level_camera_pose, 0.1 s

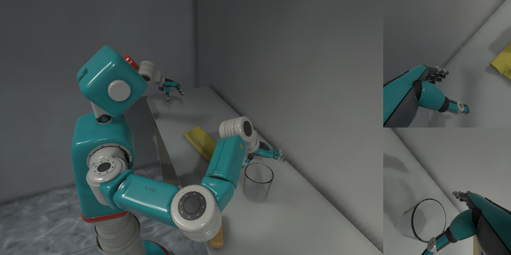R 177 422 440, 6 100 2, 96 -7 26, 63, tips 10 -25 70, 14 87 72, 2 87 71, -9 88 68, -20 82 56. L -81 393 821, 15 99 9, -84 17 -51, 59, tips 10 4 82, 14 -65 83, 3 -65 83, -9 -66 80, -18 -65 70. Camera 546, -2 56 83, 100 3 0
R544606360506600502596493526063t500500500i500500500m500500500r500500500l500500500 L480598455515599509416517449059t500500500i500500500m500500500r500500500l500500500

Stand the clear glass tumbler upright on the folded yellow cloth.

Rt500501501i500501499l500501498 Ll500499500
